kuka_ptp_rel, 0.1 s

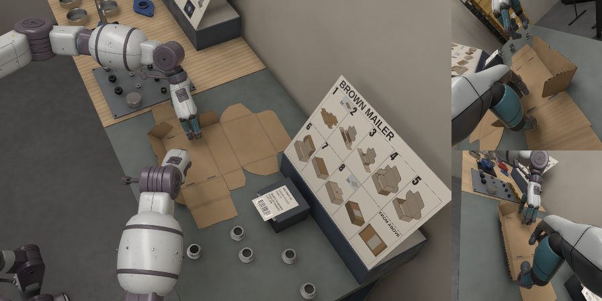R joints 80 52 -54 120 64 -62 11, 666 -100 99, 8 8 -99, 65 75 11, 29, tips 24 24 133, 24 93 135, 9 55 93. L joints 97 41 -73 85 102 -65 -60, 788 120 38, 11 -1 -99, 6 100 0, 60, tips 22 -18 153, 30 -98 155, 6 -98 154. Torso joints 427. Base. Camera 488 -785 1201, 26 53 -81, 90 -44 0

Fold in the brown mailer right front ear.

R: PTP_REL {A1 -0.56, A2 0.49, A3 0.25, A4 0.86, A5 -0.86, A6 0.41, A7 1.17}
R: GRIP(29.0)
L: PTP_REL {A1 -0.01, A2 -0.10, A3 -0.01, A4 -0.19, A5 0.03, A6 -0.03, A7 -0.09}
L: GRIP(60.4)
